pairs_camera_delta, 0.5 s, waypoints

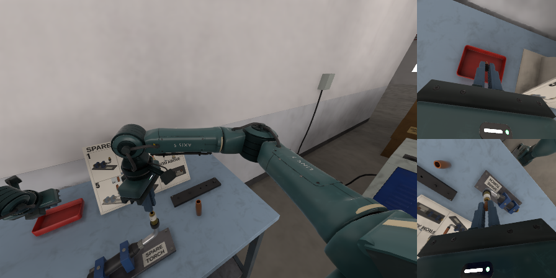R -168 189 399, 0 89 46, -12 46 -88, 8. L -604 252 531, -37 44 82, 80 -29 52, 8. Base. Camera 572, 0 -89 -46

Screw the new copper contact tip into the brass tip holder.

R: position x=+0 y=+8 z=+4 grip=-8 | L: position x=+0 y=+0 z=+0 grip=-3 | base forward=+0 left=+0 turn_left=+0.0
